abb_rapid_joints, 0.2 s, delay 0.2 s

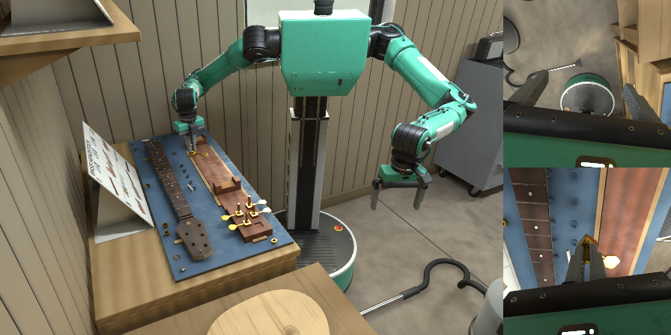R joints -43 42 42 132 57 -103 147, 250 -515 144, 1 0 -100, -62 79 0, 8. L joints 68 21 -66 72 66 -98 45, 702 130 197, 0 0 -100, 0 -100 0, 110. Torso joints 790. Base. Camera 1524 -257 833, -85 -1 -52, 0 100 -2
T_ROB_R: MoveAbsJ [-43.1,41.7,41.9,132.4,57.1,-102.9,146.7], vmax, fine, tool0;
T_ROB_R: g_MoveTo 8.1;
T_ROB_L: MoveAbsJ [68.1,21.3,-66.2,72.1,65.7,-97.6,44.9], vmax, fine, tool0;
T_ROB_L: g_MoveTo 110.0;
Set_torso [790.3];
Set_base [0.0,0.0,0.0];

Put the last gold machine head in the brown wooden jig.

T_ROB_R: MoveAbsJ [-29.6,50.6,26.4,129.1,57.6,-103.5,152.4], vmax, fine, tool0;
T_ROB_R: g_MoveTo 0.0;
T_ROB_L: MoveAbsJ [68.2,21.2,-66.2,71.9,65.7,-97.5,44.8], vmax, fine, tool0;
